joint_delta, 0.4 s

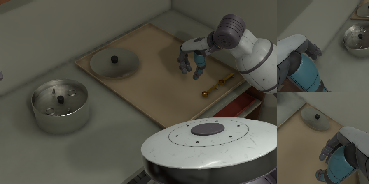R joints 7 59 65 131 68 -98 26, 455 -598 117, 1 0 -100, 95 -32 1, 26, tips 22 35 153, 30 81 154, 5 81 154. L joints 117 24 -46 92 71 -95 13, 806 6 264, 0 0 -100, -71 70 0, 119, tips 21 14 152, 30 -130 154, 6 -130 154. Torso joints 282. Base. Camera 23 497 1047, 38 -64 -66, -86 -51 0

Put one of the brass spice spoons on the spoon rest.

R488433574462529481353499t500500499i501501500m500500500 B500500500
